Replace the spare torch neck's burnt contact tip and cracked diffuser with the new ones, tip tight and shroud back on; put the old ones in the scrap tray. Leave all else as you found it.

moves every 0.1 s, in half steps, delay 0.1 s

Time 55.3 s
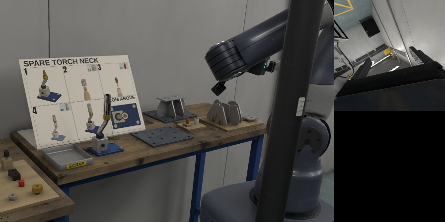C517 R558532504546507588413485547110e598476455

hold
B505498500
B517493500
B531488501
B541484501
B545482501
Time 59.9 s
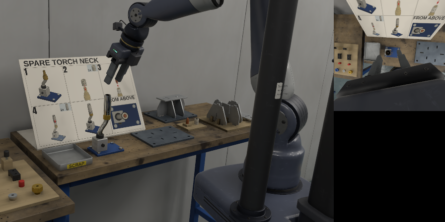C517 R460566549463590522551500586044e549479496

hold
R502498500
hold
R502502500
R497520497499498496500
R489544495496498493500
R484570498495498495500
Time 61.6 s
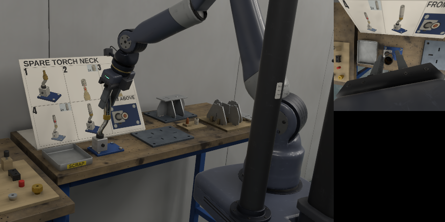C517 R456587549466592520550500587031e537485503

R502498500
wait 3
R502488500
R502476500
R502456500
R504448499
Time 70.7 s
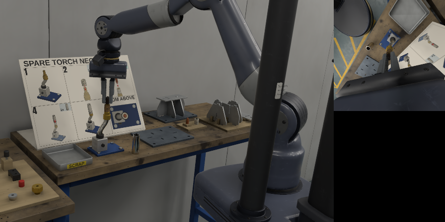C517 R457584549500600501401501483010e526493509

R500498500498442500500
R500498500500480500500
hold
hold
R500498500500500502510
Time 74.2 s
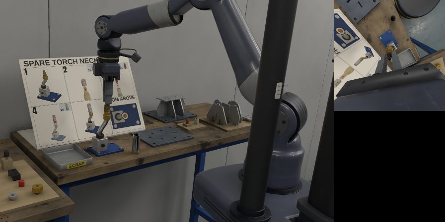C517 R457584549500600500528500404017e526493509

R502498499500540500500
hold
hold
R502498499501500502483
hold
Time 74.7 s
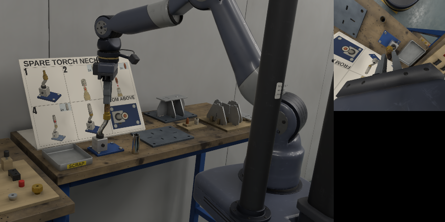C517 R457584548500600500501500400017e526493509

R504498501500500500500
hold
R502498500500476500500
R502498500500432500500
R502498500500402500500
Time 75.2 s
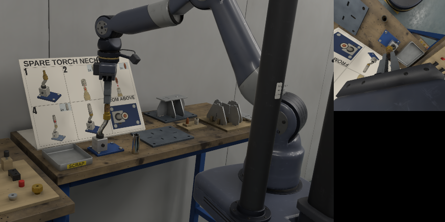C517 R457584548500600500514500401010e526493509

R502498500500394500500
R502498500500394500500
R502498500500394500500
R502498500500394500500
R502498500500394500500
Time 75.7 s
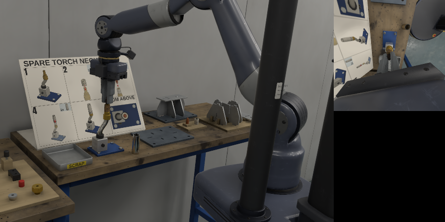C517 R457584548500600500591500458010e526493509

R502498500500394500500
R502498500500392500500
R502498500500394500500
R502498500500394500500
R502498500500394500500
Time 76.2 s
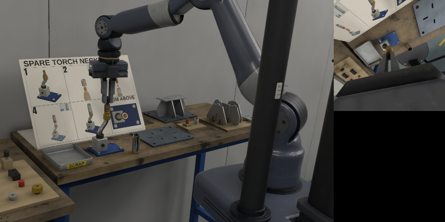C517 R457584548500600500584500554010e526493509

R502498500500392500500
R502498500500392500500
R502498500500394500500
R502498500500394500500
R502498500500394500500
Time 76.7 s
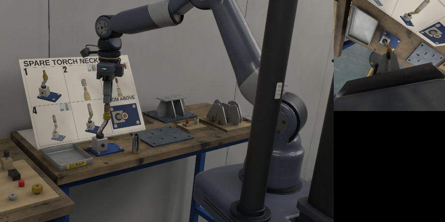C517 R457584548500600500498500600010e526493509

R502498500500394500500
R502498500500394500500
R502498500500394500500
R502498500500392500500
R502498500500392500500
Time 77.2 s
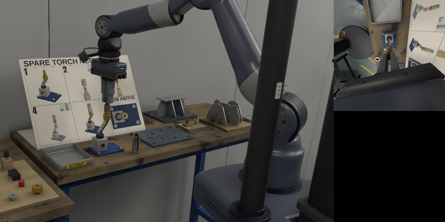C517 R457584548500600500415500552010e526493509

R502498500500394500500
R502498500500394500500
R502498500500394500500
R502498500500416500500
R502498500500460500500
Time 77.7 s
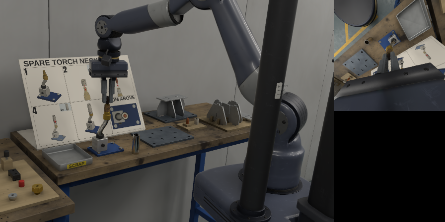C517 R457584548500600500410500457010e526493509

hold
hold
R502498500500500500510
R502498500500500500507
hold
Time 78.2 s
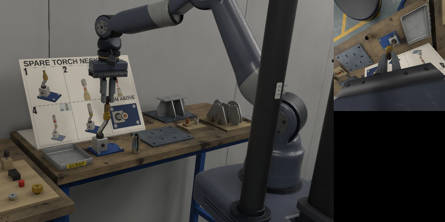C517 R457584549500600500414500448018e526493509

hold
R504498499500508500500
R504498499500546500500
R502498499500584500500
R502500499500602500500
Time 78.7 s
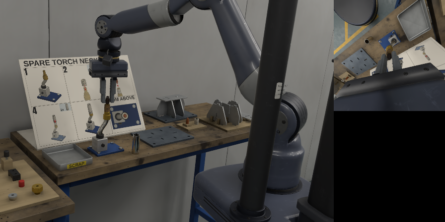C517 R457584549500600500404500470017e526493509

R502500499500606500500
R504498501500608500500
R504498501500606500500
R502498499500606500500
R502498499500606500500
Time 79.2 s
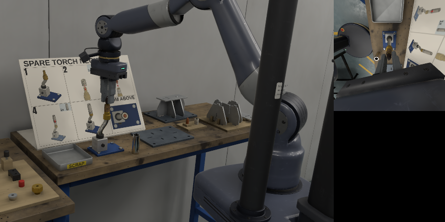C517 R457584549500600500423500564017e526493509

R502498499500606500500
R502498500500608500500
R502498500500608500500
R502498499500606500500
R504498499500606500500
